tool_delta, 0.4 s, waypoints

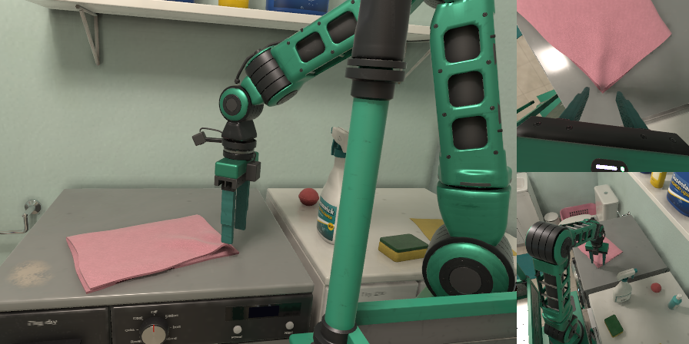R -28 359 761, 0 100 0, 32 0 95, 64. Camera 1266, 2 28 96, 100 -7 0

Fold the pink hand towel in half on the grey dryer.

R500500496500500500502
